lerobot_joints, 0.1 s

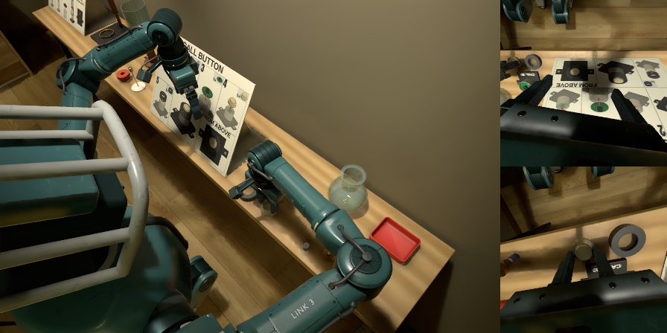R joints 88 12 -92 96 -92 88 -99, 405 24 36, 0 0 -100, -6 100 0, 36. L joints 101 64 -71 109 106 -116 39, 386 309 234, 0 0 -100, 18 98 0, 110. Torso joints 255. Base. Camera 130 -321 817, 33 49 -81, 76 -64 -8
{"right_j1.pos": 87.7, "right_j2.pos": 11.7, "right_j3.pos": -92.2, "right_j4.pos": 96.3, "right_j5.pos": -92.4, "right_j6.pos": 87.6, "right_j7.pos": -99.0, "right_grip.pos": 33, "left_j1.pos": 101.3, "left_j2.pos": 64.2, "left_j3.pos": -70.6, "left_j4.pos": 109.3, "left_j5.pos": 105.6, "left_j6.pos": -115.8, "left_j7.pos": 39.4, "left_grip.pos": 100, "t1.pos": 255.2, "forward.pos": 0.0, "left.pos": 0.0, "turn_left.pos": 0.0}

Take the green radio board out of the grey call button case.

{"right_j1.pos": 91.5, "right_j2.pos": 10.9, "right_j3.pos": -89.1, "right_j4.pos": 94.2, "right_j5.pos": -88.4, "right_j6.pos": 91.3, "right_j7.pos": -100.3, "right_grip.pos": 18, "left_j1.pos": 101.2, "left_j2.pos": 64.3, "left_j3.pos": -70.6, "left_j4.pos": 109.3, "left_j5.pos": 105.6, "left_j6.pos": -115.7, "left_j7.pos": 39.3, "left_grip.pos": 100, "t1.pos": 255.2, "forward.pos": 0.0, "left.pos": 0.1, "turn_left.pos": 0.0}
